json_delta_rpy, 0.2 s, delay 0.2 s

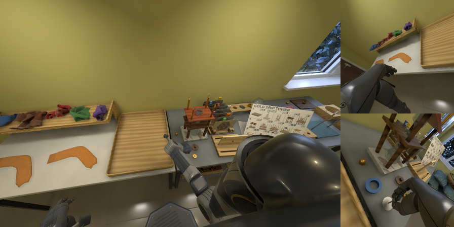R 411 -285 65, -1 0 -100, 17 -99 0, 6, tips 15 36 124, 24 56 126, 6 58 125, -10 40 61, -21 40 55. L 298 297 254, 12 4 -99, -95 -28 -13, 96, tips 15 12 123, 21 -106 124, 4 -106 125, -13 -107 122, -28 -104 102. Base. Head -26 46. Camera 105 -36 864, 63 -30 -72, -44 -90 0

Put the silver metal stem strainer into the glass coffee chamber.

{"right": {"position": {"x": 4.3, "y": -17.2, "z": 43.8}, "rotation": {"roll": 0.0, "pitch": 0.0, "yaw": 5.8}, "grip": 0.00, "thumb": {"thumb_x": -0.1, "thumb_y": 0.9, "thumb_z": -0.1}, "ring": {"ring_x": 0.0, "ring_y": 0.5, "ring_z": -1.4}, "little": {"little_x": -0.3, "little_y": 0.9, "little_z": -1.3}}}
